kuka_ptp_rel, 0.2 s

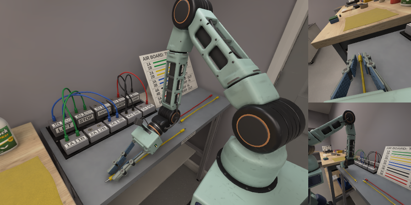R joints 21 51 10 135 84 56 -5, 354 189 21, 10 90 -43, 99 -11 0, 20. Torso joints 368. Base. Camera 42 395 518, 53 -67 -52, -77 -64 4

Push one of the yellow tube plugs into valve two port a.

PTP_REL {A1 -0.17, A2 0.08, A3 -0.07, A4 -0.41, A5 -0.66, A6 0.09, A7 0.49}
GRIP(0.1)
